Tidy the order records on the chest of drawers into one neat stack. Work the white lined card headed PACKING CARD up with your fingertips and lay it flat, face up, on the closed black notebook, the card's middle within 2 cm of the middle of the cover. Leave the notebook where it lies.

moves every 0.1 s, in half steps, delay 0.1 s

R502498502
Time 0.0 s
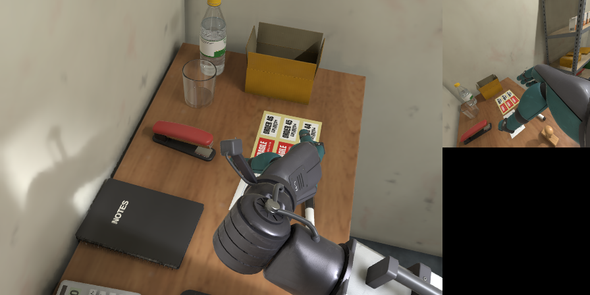C548 R525643377474555579593491537093t515490622i521603619m504605623r487605619l472601598e536630317

Rm500499500
R504500501i498500500m500485501r500493502l500498501
R504500501i496500500m500461494r500464501l501481507
Ri495500500m501442477r501442485l504457503
Rm502449466r503439464l509440482
Rm502470470r504461462l509452467
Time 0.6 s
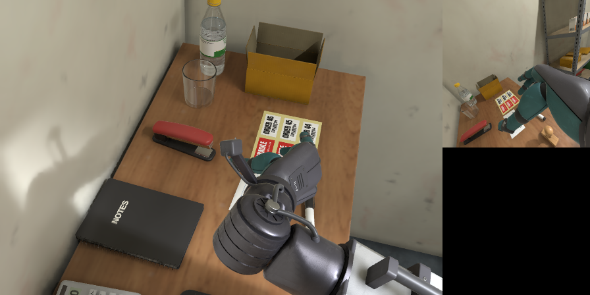C548 R525643376474555579593491537075t515490622i517603619m505556611r487558615l474571605e536630317

Rr503484472l507474470
Rm501497493r501497489l503492484
Rm500499498r500499495
R501506506494496497500t500504500i499497501r500499497l501500498
R498516514485488490500t500508500i499494502
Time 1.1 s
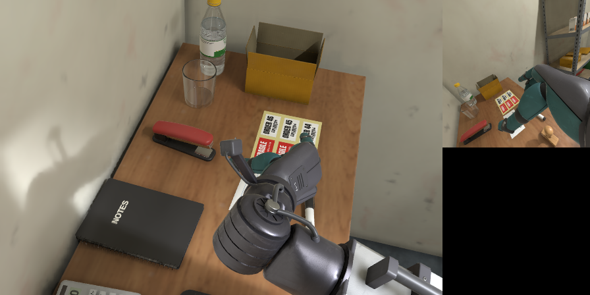C548 R525643377474556579592491537065t515490622i516603619m506536587r491532580l481532572e536630317

R495528519476480482500t500510500i499491503
R494536523471474475500t500510499i500490502
R494540525468468473500t500510496i500490497
R492542523468466473500t500511489i500490491
R493542519469464475500t500510487i500490486
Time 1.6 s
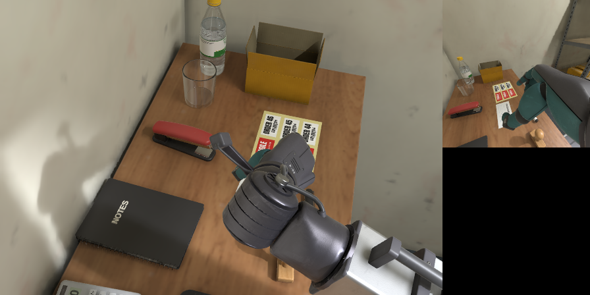C548 R523653381472578557579485559042t515506620i515589620m506536587r491531579l482533571e538630323

R493540517471462477500t501509489i500495491
R495540518473460478500i501496493
R495540518473460478500t500503499i501497500m500500499r500500498l501500500
R496538516475458480500t500509498i502489497m500499496r500499496l501499497
R496538514476456482500t500502499i500499499m500500499r500500499l501500500
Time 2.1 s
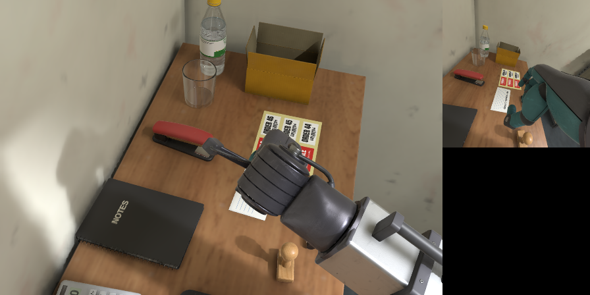C548 R521665384477594525550490586026t516517607i516579608m506536587r491532578l482532570e542631333

R498538514478454483500t500506498i500496498m500499498r500499497l501500499
R498536514480452485500t501498499i500502498m500501502r500500501l500501502
R500536514482452487500t500496500i500503498
R500536512483452489500t500495501
R502536514487450490500m500500501
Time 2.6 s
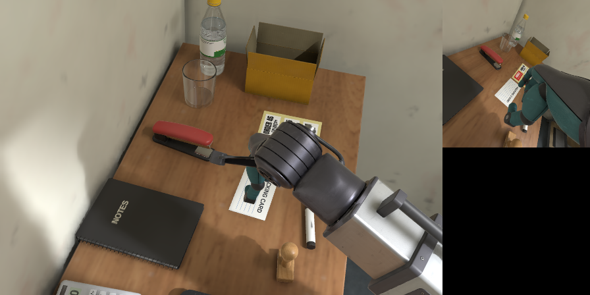C548 R520676387486599499509503600023t516519606i516577605m506536586r491531578l482532570e547633344

R502534516489448492500
R502530514491454495500
R504524513494462499500
R505516509498476500500
R503506505498490500500
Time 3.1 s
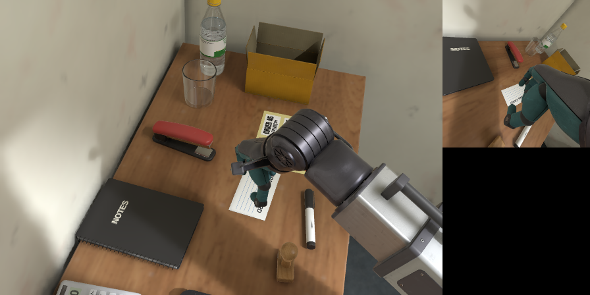C548 R520684390495599487469511594026t516517607i516579605m506536587r491531578l482533570e552638354

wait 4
R504500503
hold
R504500503
hold
hold
Ri501499501m500498500r500498500l501499500
Ri504495504m500499504r499500506l502497501
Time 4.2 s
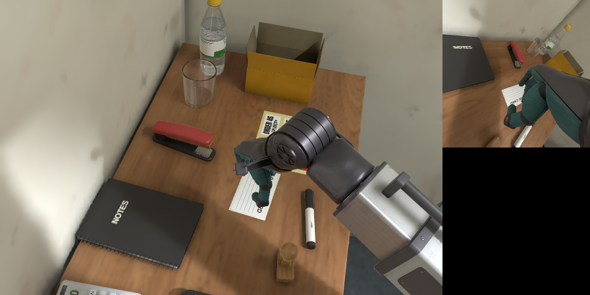C548 R520685390496599486467512594026t516517607i516579605m506536587r491531578l482533570e553639356

Rm499507511r499506511l502499502
Ri503495503m499508511r498506511l497504509
Ri501494503m499509510r498507510l497504509
Ri501494502m500510510r499508510l497505509
Ri500496502m500510509r500509509l498507508
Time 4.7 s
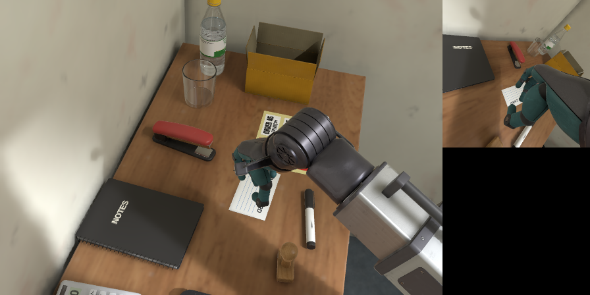C548 R520685390496599486467512594026t516517607i521571610m505544600r489537592l480534579e553639356

Ri500500503m500511509r500510509l499507508
Rm500512508r500511508l499508508
Ri500503503m499513507r500511508l500509507
Ri500504503m499513506r500512507l499509506
Ri500504502m500514505r500513506l500510506
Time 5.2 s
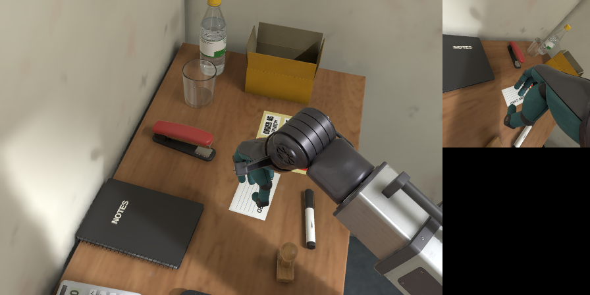C548 R520685390496599486467512594035t516517607i521571614m505563613r489554606l478546591e553639356

Ri500505502m500514504r499513505l499510505
R504500503500498500500i500505502m500515503r499514504l499511504
R505508507500486502500i500504502m500515502r499511503l499511504
R508518511500472502500i500504502m500512502r500508503l499511503
R512528516500460502500i500504502m500508502r500505502l499508502
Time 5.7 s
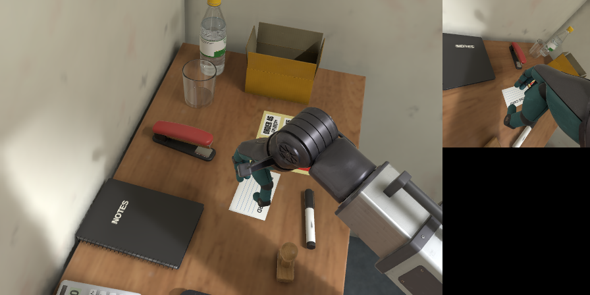C548 R521686391496599486460512591050t516517607i521578618m504585619r488573613l477562599e554639356

R513532518501454504500i500505501m500506502r500504502l500507502
R515534522503454507500i500505501m500505502r500505502
R515532524505456507500i500505501m500505501l500504501
R517530525507460509500i500504501m500505501r500504502l500504501
R516528527509464509500i500504501m500505501r500504502l499504501
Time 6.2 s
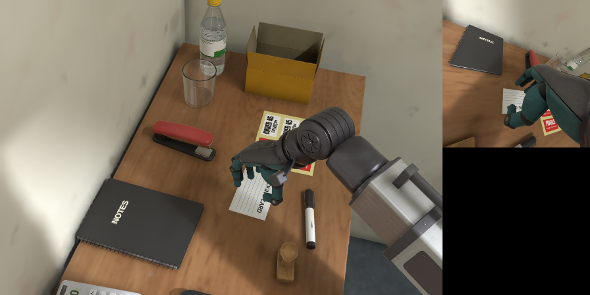C548 R524695396498599488427507568059t516517607i521586620m504595622r488580617l476572601e562647366

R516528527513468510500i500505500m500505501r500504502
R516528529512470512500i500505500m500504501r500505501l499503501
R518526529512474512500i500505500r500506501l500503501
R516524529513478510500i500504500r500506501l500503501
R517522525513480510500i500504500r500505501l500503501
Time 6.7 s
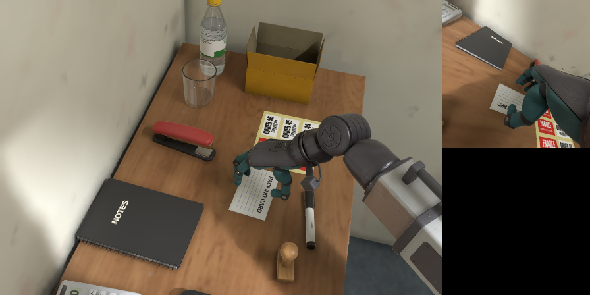C548 R528702403491600497411493545066t516517607i521593620m504601623r488588619l475577603e571656374

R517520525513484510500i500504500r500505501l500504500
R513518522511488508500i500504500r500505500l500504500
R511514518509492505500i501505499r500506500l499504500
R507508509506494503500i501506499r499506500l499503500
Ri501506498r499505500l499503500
